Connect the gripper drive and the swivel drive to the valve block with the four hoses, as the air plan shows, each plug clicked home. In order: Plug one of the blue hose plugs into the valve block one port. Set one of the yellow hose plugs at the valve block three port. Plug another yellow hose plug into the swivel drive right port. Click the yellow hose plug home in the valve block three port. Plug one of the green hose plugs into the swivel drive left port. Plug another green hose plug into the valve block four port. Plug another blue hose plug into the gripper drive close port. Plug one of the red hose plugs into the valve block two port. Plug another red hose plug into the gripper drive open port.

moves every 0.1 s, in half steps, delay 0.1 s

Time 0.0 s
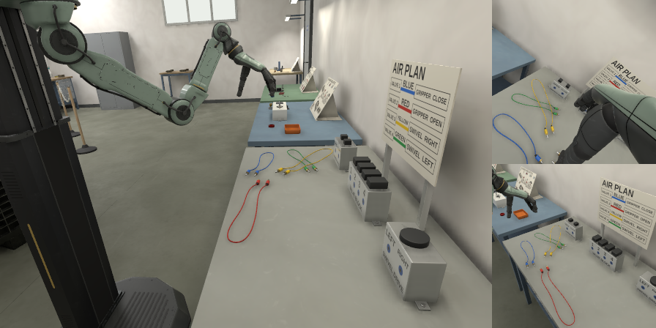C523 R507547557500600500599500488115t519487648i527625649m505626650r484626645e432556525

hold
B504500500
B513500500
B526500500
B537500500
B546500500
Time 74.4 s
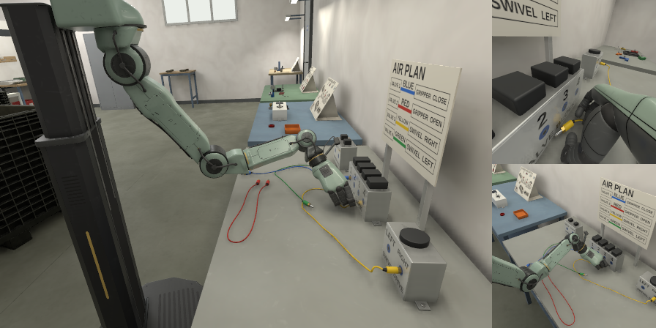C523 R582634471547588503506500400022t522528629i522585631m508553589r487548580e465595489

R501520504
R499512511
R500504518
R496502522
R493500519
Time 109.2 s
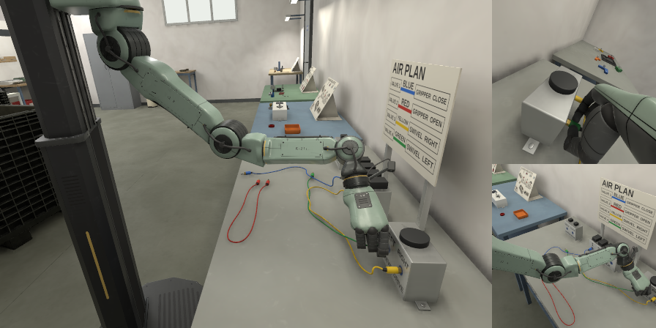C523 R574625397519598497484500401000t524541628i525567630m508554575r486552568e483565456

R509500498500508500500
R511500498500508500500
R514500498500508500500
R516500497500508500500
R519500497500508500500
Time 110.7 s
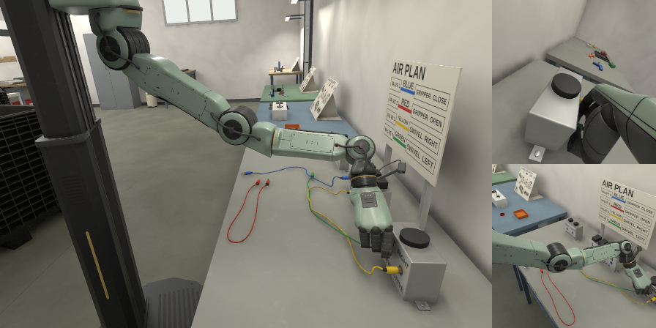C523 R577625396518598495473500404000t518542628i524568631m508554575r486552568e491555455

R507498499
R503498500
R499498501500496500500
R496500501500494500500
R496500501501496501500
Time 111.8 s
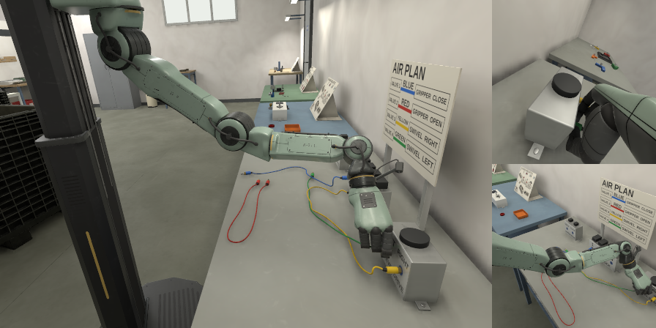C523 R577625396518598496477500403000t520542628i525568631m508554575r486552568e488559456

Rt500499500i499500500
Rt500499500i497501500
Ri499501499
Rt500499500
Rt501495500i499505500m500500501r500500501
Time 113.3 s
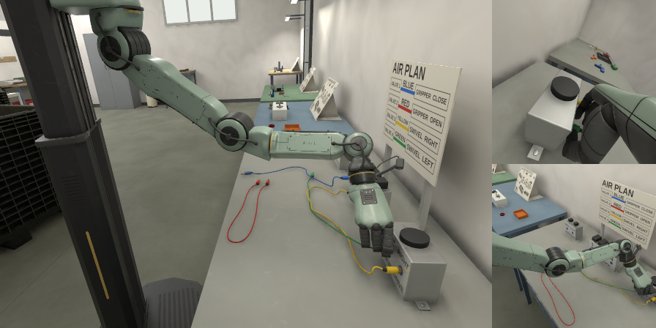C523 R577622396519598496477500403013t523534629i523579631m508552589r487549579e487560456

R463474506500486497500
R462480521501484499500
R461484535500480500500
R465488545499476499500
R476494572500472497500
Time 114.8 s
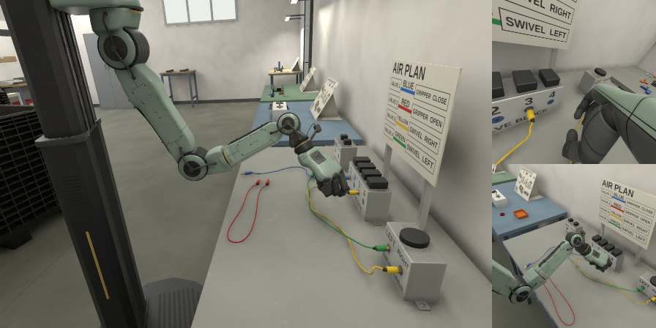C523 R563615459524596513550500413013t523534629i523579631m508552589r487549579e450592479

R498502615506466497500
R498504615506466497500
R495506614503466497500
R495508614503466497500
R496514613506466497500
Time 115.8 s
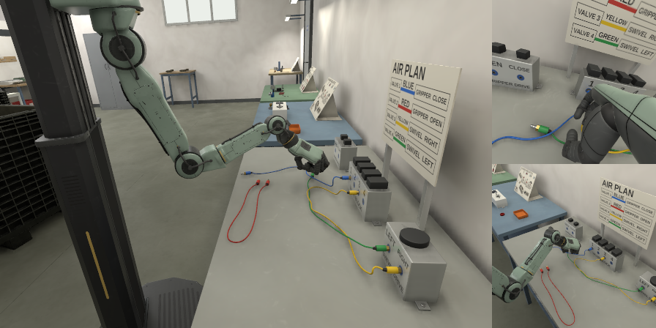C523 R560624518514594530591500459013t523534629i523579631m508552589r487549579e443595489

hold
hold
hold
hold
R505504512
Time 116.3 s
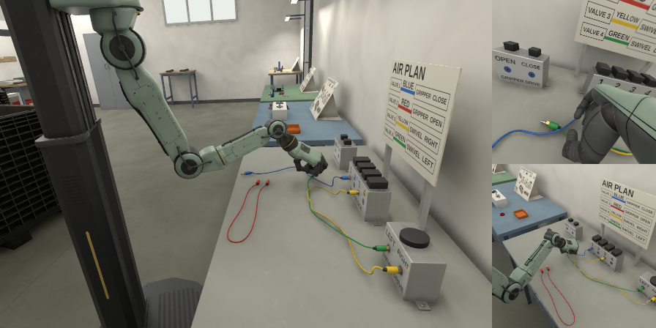C523 R560627522513594532593500463013t523534629i523579631m508552589r487549579e442595489

R511508525
R518512535
R520516544
R522516545
R518518541499502501500
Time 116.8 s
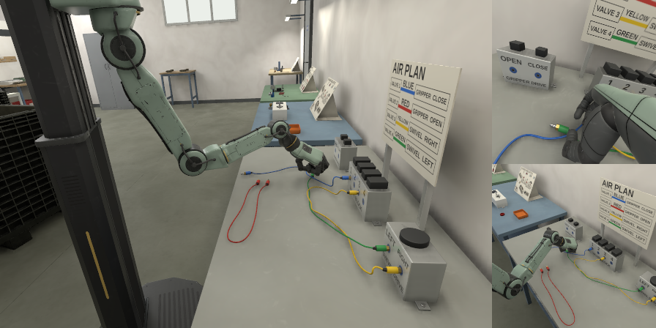C523 R564629529512594532593500463013t523534629i523579631m508552589r487549579e446593492

R511522528
R505524514500500500500
R503522503
R500520497
R498516491
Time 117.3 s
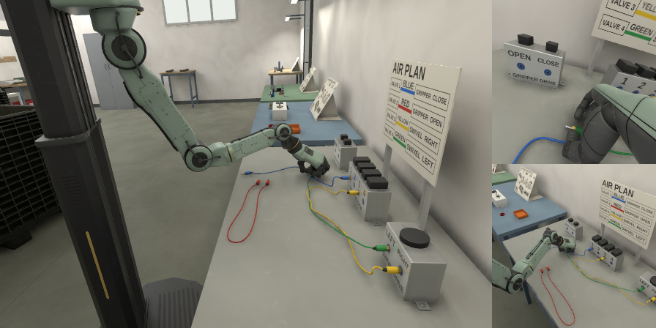C523 R567635536512594531593501463013t523534629i523579631m508552589r487549579e450591495

R495510488
R495504486
R495504483t498500500
R496504487
hold
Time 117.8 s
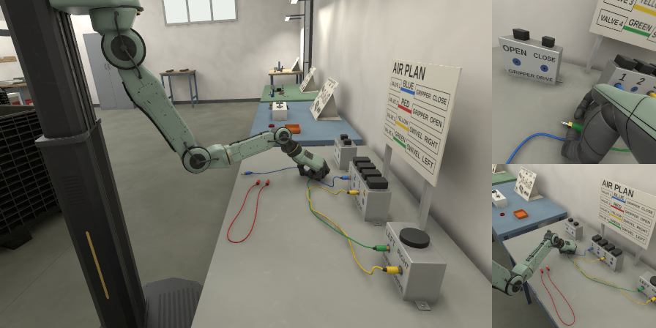C523 R566637533512594532593501463013t524534629i523579631m508552589r487549579e448592494

R499504499t497500500
hold
hold
Rt497499500
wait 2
R497502497t499503501i500496500
R497502494t499504501i500495500
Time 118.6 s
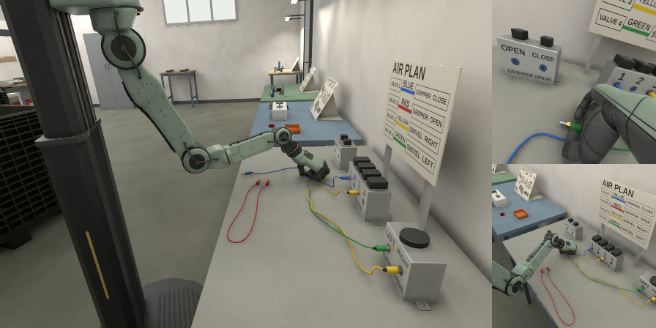C523 R566637532512594532593501463013t523534628i523579631m508552589r487549579e448592494

Ri501495500
Rt500503500i501495500
Rt499503499i500495500
Rt499503499i500495500
Rt499503500i500495500
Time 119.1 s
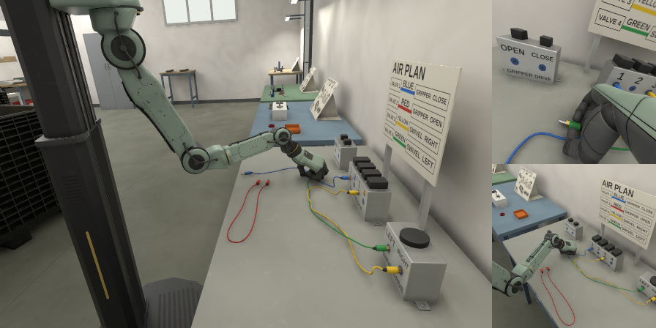C523 R565637532512594532593501463005t523537629i524571631m508552589r487549579e447592494

Rt500503500i501495500
Rt500504498i501495497
Rt501516492i503485491m500500497r500500497
Rt502525486i505477484m500500496
Rt503527484i505476483m500500496r500500496
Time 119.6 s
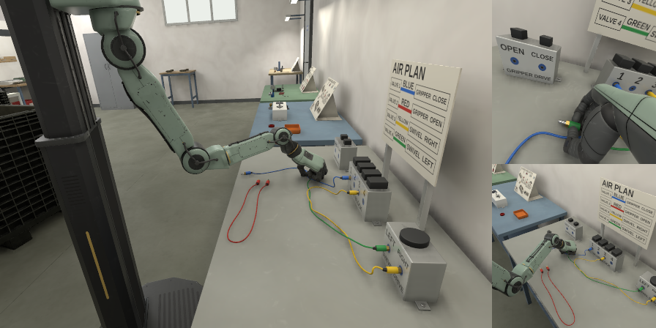C523 R565638531512594532593501463001t523539628i526566630m508552587r487549578e447592494

Rm500500496r500500497
Rt503527485m500500496r500500497
R500500500m500500496r500500497
R500488500t503527484i505476483m500500496r500501497
R500476497500502500500
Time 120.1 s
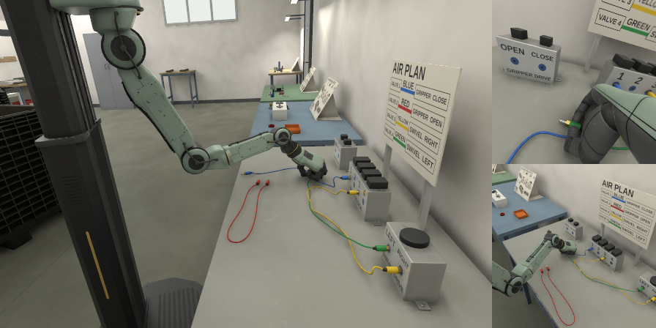C523 R565637531512594532593501463000t523540628i525566630m508552581r487549572e447593494

R499456490500510500500t503527484m500500497r500501497
R498440480500522500500
R496428463500536500500i505475483m500501498r500501497
R495424446500548500500
R493440423500556500500
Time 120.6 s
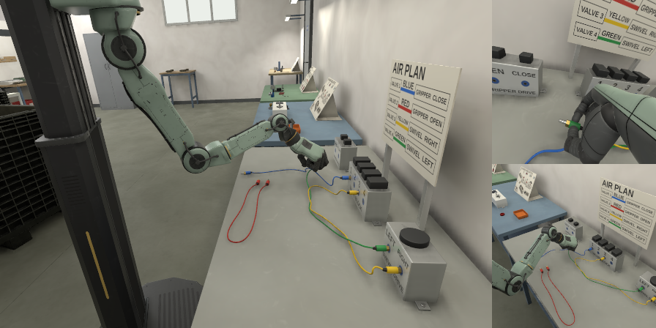C523 R565622525519594529583500444000t523540629i525566631m508553577r486550568e448592494

R491462406500558500500
R492482398499554501500
R492494395499552501500
R493498393499552501500
R493500393499552501500
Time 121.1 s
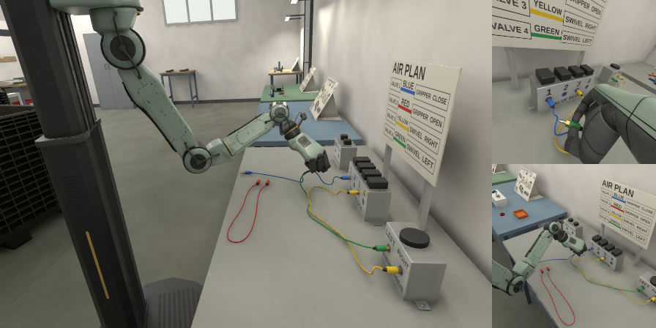C523 R563615498531594516544501410000t523540629i525566631m508553577r486551568e450592493

R492502395497552500500
R492506395497552500500
R493512396499552501500
R496520399499550501500
R509530414497544500500
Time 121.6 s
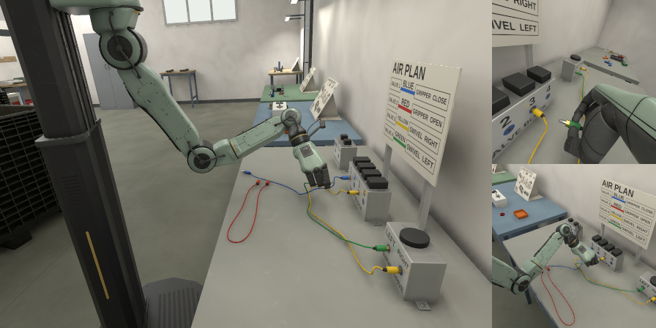C523 R561617468534594500497501400000t523540629i525566631m508553577r486551568e455589488

R524534433497534500500
R535532458499520501500
R536526481500508500500
R524514494
hold
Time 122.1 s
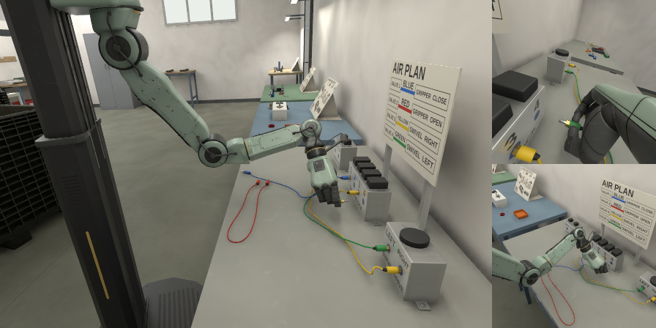C523 R568625455533594492476500403000t523540629i525566631m508553577r486551568e466583485

hold
hold
hold
R514500501500498500500
R527500500500496500500
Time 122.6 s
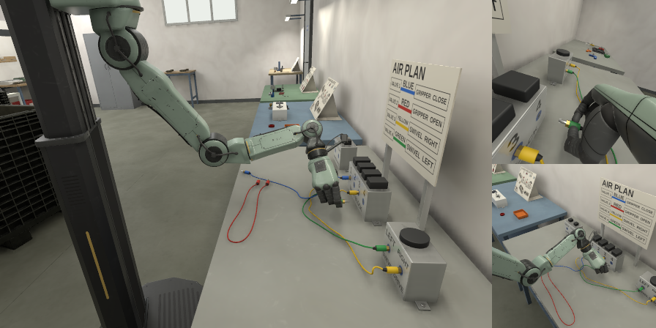C523 R569626455534594492476500403000t523540629i525566631m508553577r486551568e467583485

R533498498500496500500
R530500497499494499500
R521498497
R511500498
R506498500
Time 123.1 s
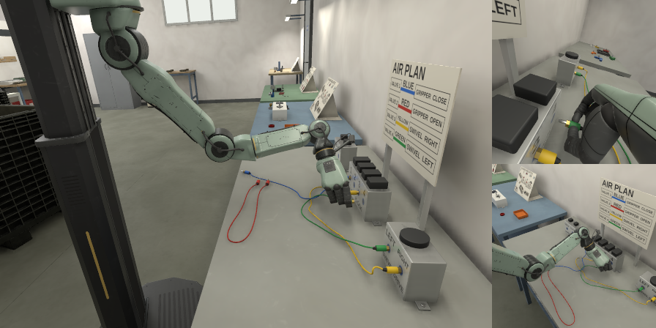C523 R576625454534594492480499402000t523540629i525566631m508553577r486551568e473579485

hold
R500500500
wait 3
R506500500
R510500499
R511498498
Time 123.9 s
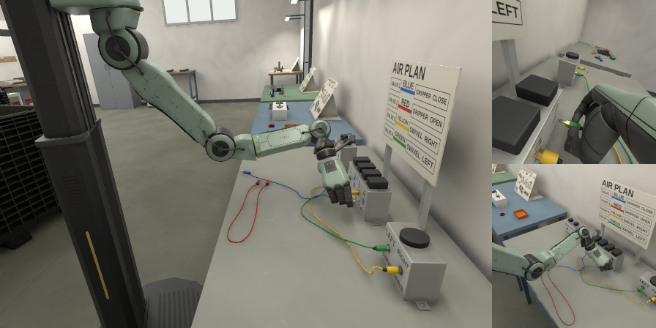C523 R577626454534594492480499402000t523540629i525566631m508553577r486551568e474578485

R510498499
R507500499
R507500499
R507498499
R508498500
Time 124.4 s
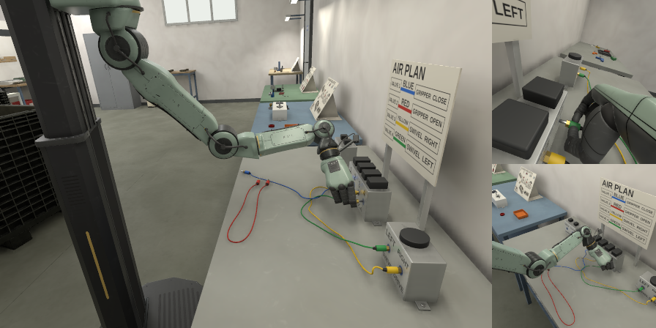C523 R580625454534594492480499402000t523540629i525566631m508553577r486551568e476576484

R508498500
R510498499501500499500
R511498501
R511498501
R511500501
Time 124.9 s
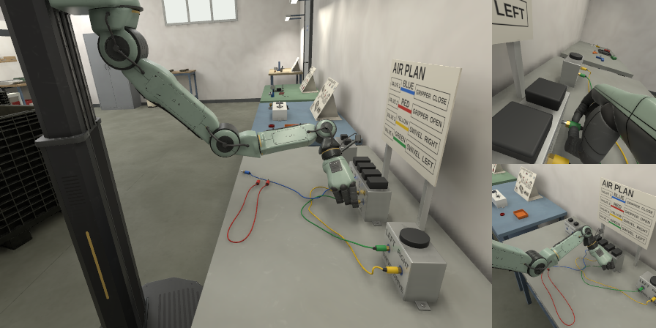C523 R581625453534594493479500402000t522540629i525566631m508553577r486551568e478574484

hold
R504498502
hold
hold
R507498502500502500500
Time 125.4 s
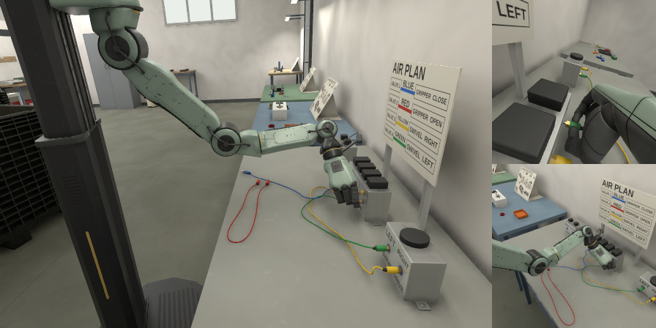C523 R582625453535594493479500402000t522540629i525566631m508553577r486551568e478574484

R511498501500506500500
R514498501500508500500
R514498501500506500500i506474481m500501499r500501500
R516498499500506500500
R516500499500506500500
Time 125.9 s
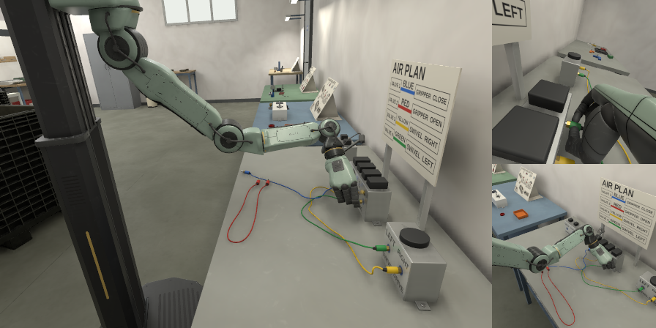C523 R582625453534594491474500403000t521541629i525566631m508554576r486551568e481571485

R518498500500506500500
R518498500500506500500
R518500500
R520500498
R520498498
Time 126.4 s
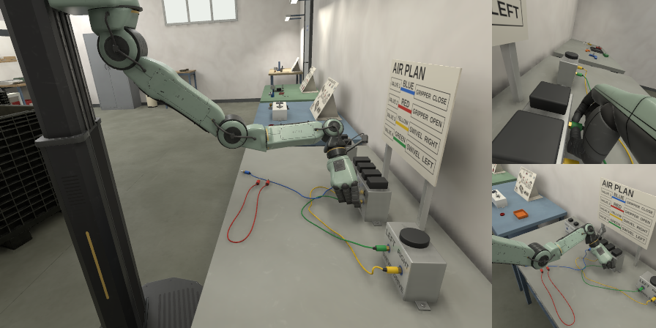C523 R583625453533594489469500405000t518541628i525566631m508554576r486552568e485567485

hold
R516500499
hold
hold
R510500499500498500500
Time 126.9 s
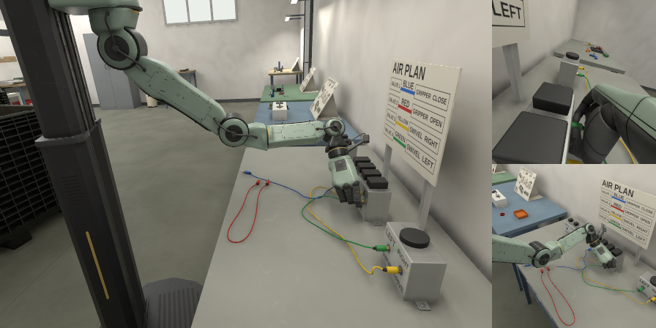C523 R584625453533594489469500405000t518541628i525566631m508554576r486552568e486566485

R503500500500496500500
R499500501500492500500
R496500501500488500500
R496500501
hold
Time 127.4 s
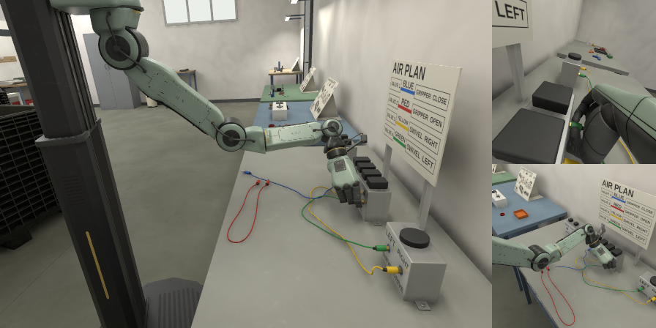C523 R584625453534594491475500403000t519541629i525566631m508554576r486552568e482570485

hold
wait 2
R499500501t503515493i503486492
R501500501t499500500i500499500
Rt500499500i501500500
R501502501500498500500i500501500
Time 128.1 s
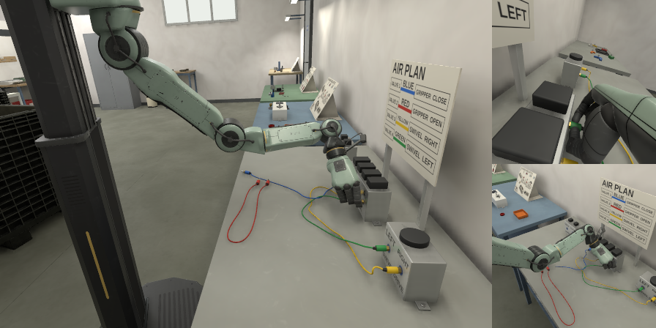C523 R584625453534594491475500403001t519540629i524567631m508554576r486552568e482570485

Rt501500499
Rt501499499i500500499
Rt500495499i499504499m500500501r500500501
Rt502492501i499511499m500499506r500498505
Rt502495500i498511499m500499507r500497508
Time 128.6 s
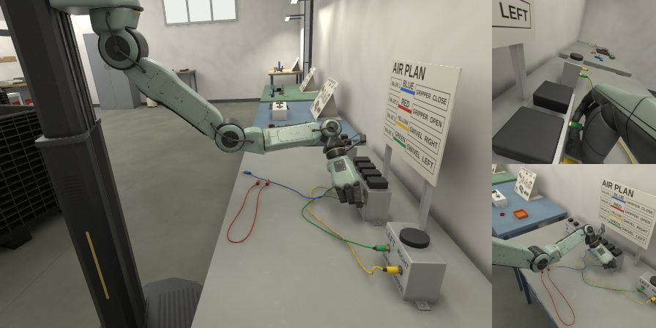C523 R584625453534594492476500403006t520537628i524569631m508554576r486552568e482570485

Rt502497501i499505500m500500507r500497508
Rt502498501m500500507r500499506
Ri500498500m500499506r500500504
R501498501i500501500m500499505
R499484501i500501500
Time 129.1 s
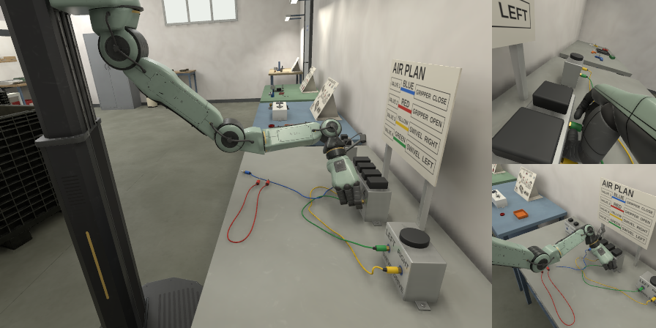C523 R584625453534594492476500403012t522534628i523578630m508553587r487548578e482571484

R491470502t500498501r500500501
R471462504
R453460504500500503500t499501500
R435466499500498503500
R422474494501496504500
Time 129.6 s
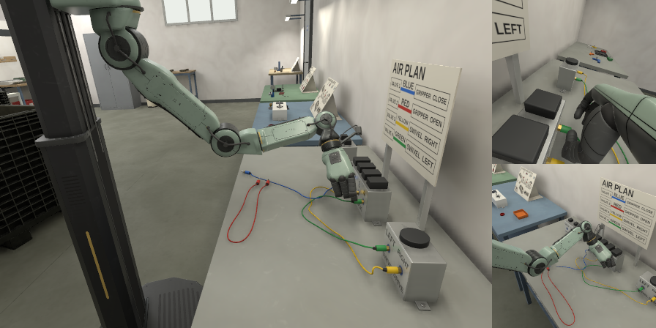C523 R578617454534594492477500403014t523533629i523579631m508552590r487548580e477575485

R411482488
R402486480501498504500
R394490474500496506500
R390490473500496506500
R384488472500498506500
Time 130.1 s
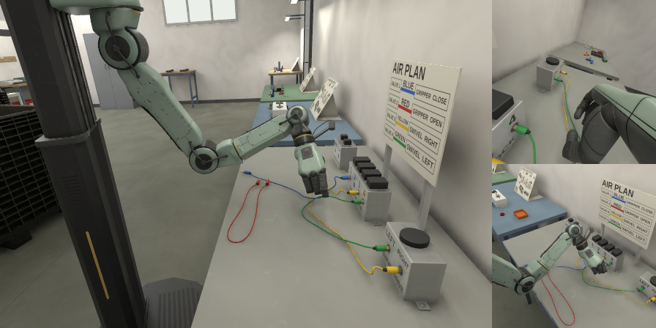C523 R553612451531595494480500402013t522533629i523579631m508552590r487548580e456589482

R383488471501498507500
R385490471501498507500
R390490473500496506500
R404492476
R426494480501498504500
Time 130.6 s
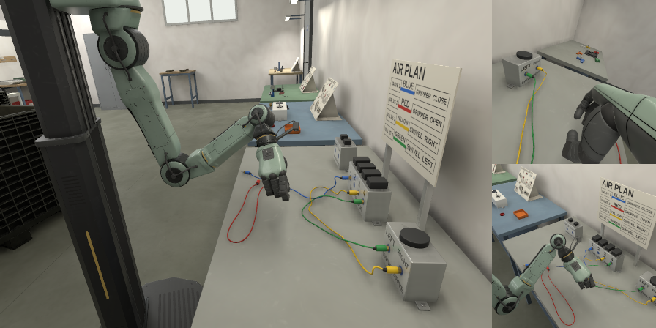C523 R521609443528596496484500401013t522533629i523579631m508552590r487548580e432598480

R454496487
R479498495
hold
hold
hold
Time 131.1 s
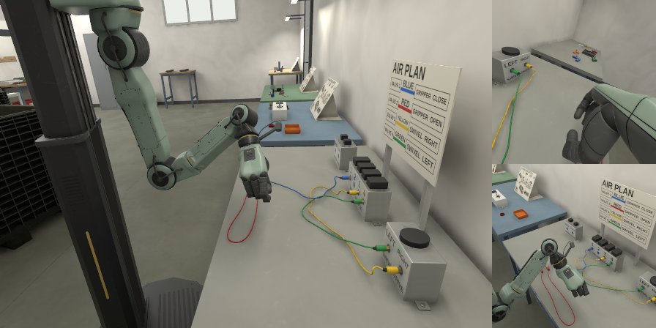C523 R510608440526596497485501401013t522533629i523579631m508552590r487548580e423600480

B500500502
B500500506
B500500512
B500500518
R500500500 B500500523
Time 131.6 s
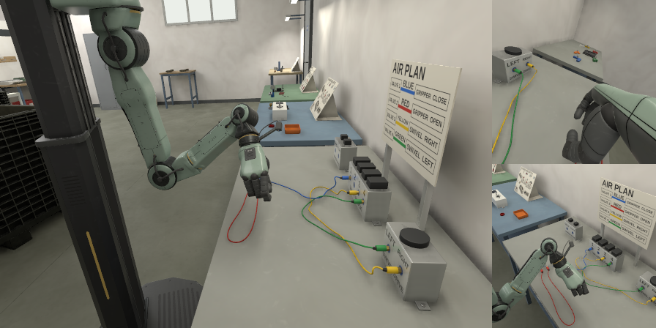C523 R511608443526597497487500401013t522533629i523579631m508552590r487548580e424600480

R501500501 B500500529
B500500534
B500500540
B500500544
B500500549
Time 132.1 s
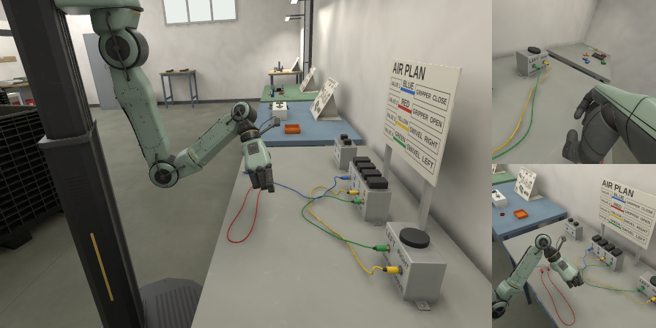C523 R514608457526597500498500400013t522533629i523579631m508552590r487548580e423600484

B500500553
B500500556
B500500559
R499500501 B500500562
B500500565
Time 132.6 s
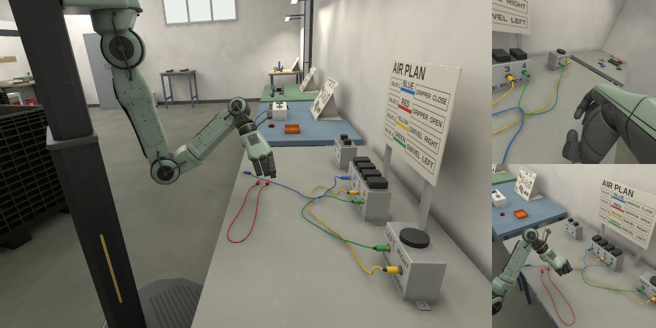C523 R515608483525597505519500402013t522533629i523579631m508552590r487548580e421600491

B500500567
B500500568
B500500568
B500500568
B500500568
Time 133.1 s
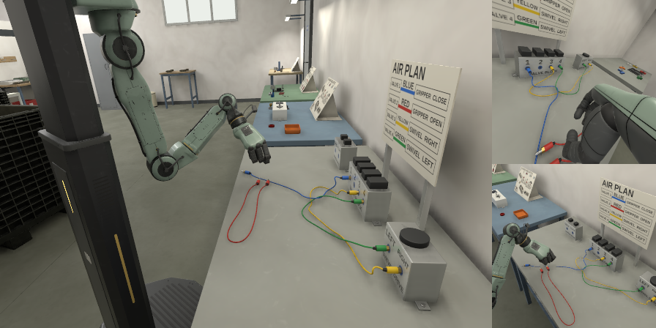C523 R509608515523597512543500410013t522533629i523579631m508552590r487548580e416600498

B500500567
B500500566
B500500563
B500500561
B500500559
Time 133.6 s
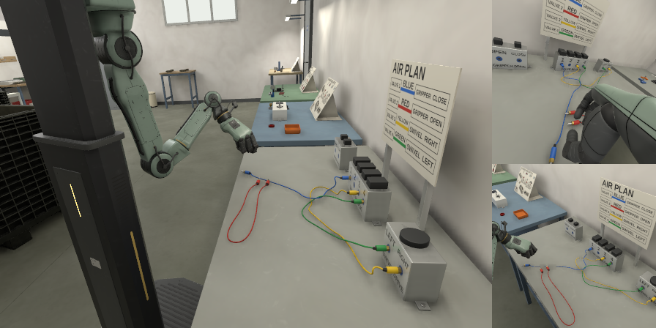C523 R495608544520597517565500424013t522533629i523579631m508552590r487548580e409600504

B500500555
B500500551
B500500547
B500500543
B500500538
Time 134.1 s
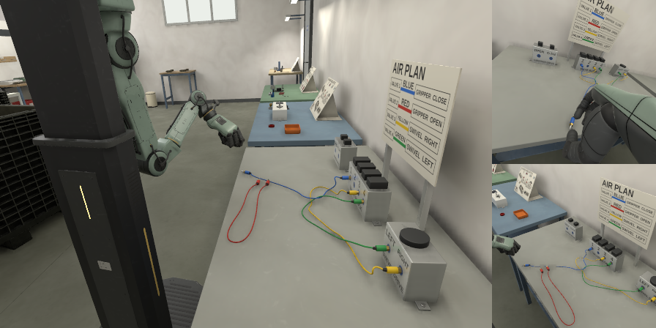C523 R478608564516597521579500439013t522533629i523579631m508552590r487548580e403600507

R501500499 B500500532
B500500527
B500500521
B500500515
R501500499 B500500510
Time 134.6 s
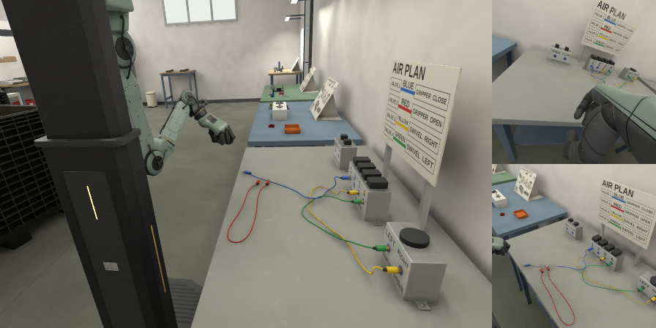C523 R468608574513597522586500449013t522533629i523579631m508552590r487548580e399600509

hold
hold
hold
B502500500
B509500501
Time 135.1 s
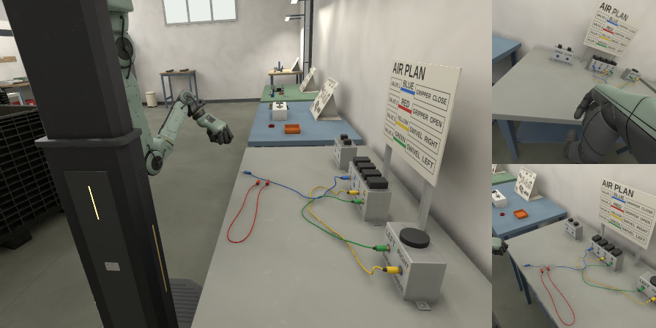C523 R466608575513597523587500450013t522533629i523579631m508552590r487548580e398600509

B519500502
B529500502
B537500503
B544500503
B550500504
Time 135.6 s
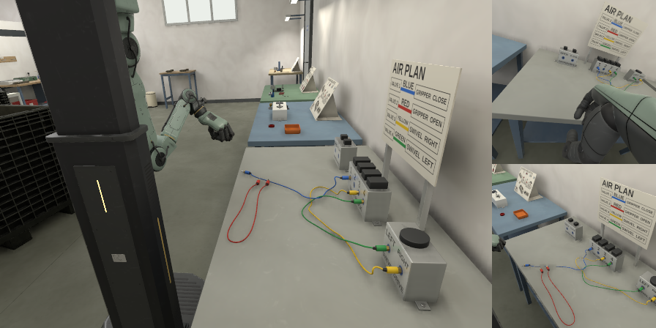C523 R467608588512597523587500451013t522533629i523579631m508552590r487548580e400600521

B555500505
B558500505
B559500505
B559500505
B556500505
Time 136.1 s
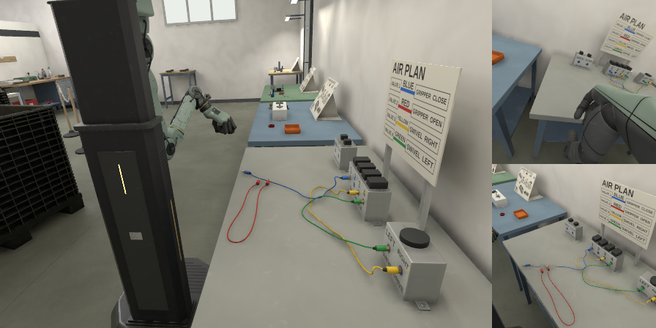C523 R468608620512597523588500452013t522533629i523579631m508552590r487548580e402600551

B552500504
B547500504
B540500504
B532500503
B523500501
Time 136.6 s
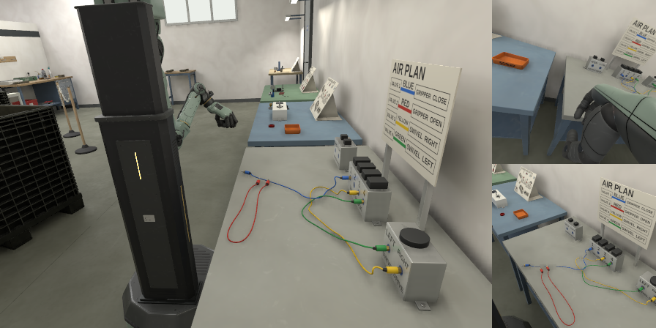C523 R469608648512597523589500454013t522533629i523579631m508552590r487548580e405600579

B513500501
B504500499
B500500495
B499500488
B499500481
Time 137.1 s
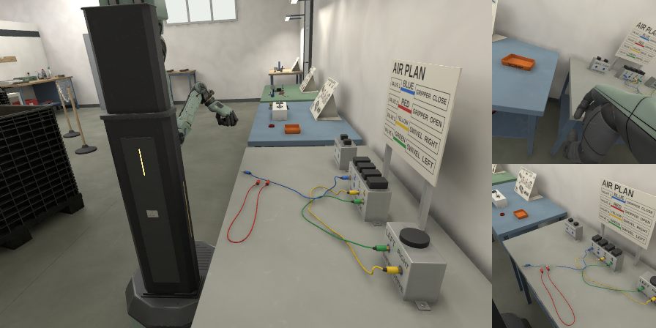C523 R470608654512597523589500454013t522533629i523579631m508552590r487548580e405600585

B500500475
B500500470
R501500499 B500500465
B500500460
B500500455
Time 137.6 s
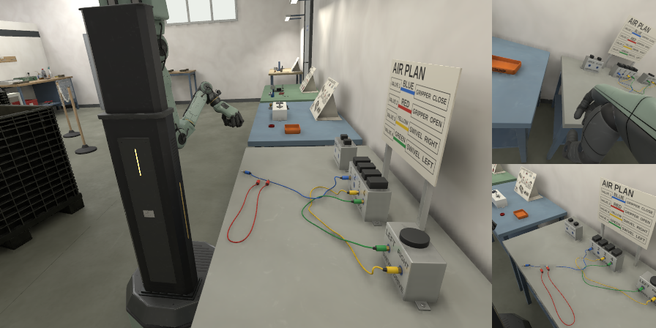C523 R480608647514597522584500445013t522533629i523579631m508552590r487548580e408600584

B500500450
B500500446
B500500442
B500500439
B500500437
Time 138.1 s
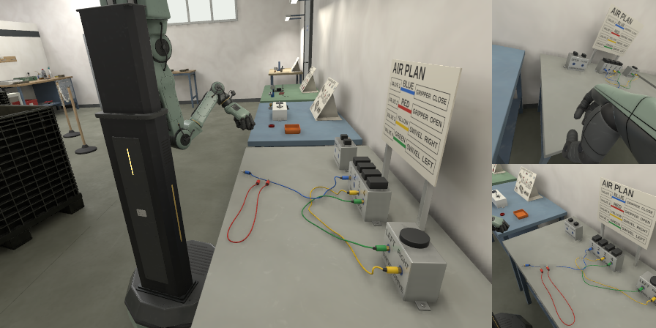C523 R497608629518597519571500430013t522533629i523579631m508552590r487548580e414600581

R501500499 B500500435
B500500433
B500500432
B500500431
B500500432
